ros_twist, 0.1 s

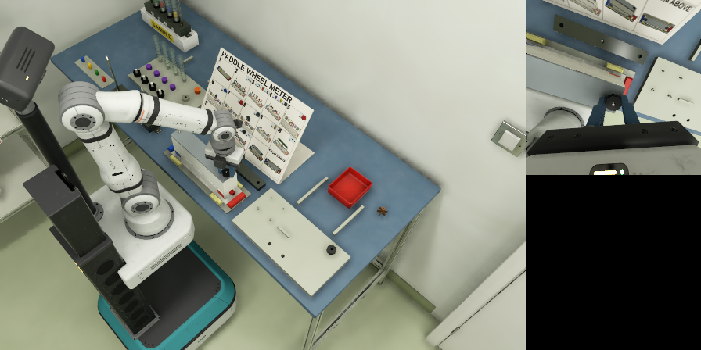R 304 -127 119, 0 0 -100, 42 -91 0, 28. Base. Camera -207 -819 1356, 39 40 -83, 72 -69 0

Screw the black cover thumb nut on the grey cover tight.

twist: {linear: {x: -0.006, y: 0.005, z: -0.001}, angular: {x: 0.01, y: -0.01, z: -1.77}}
gripper: {position: 0.018}
cmd_vel: {linear: {x: 0.000, y: 0.000}, angular: {z: 0.00}}
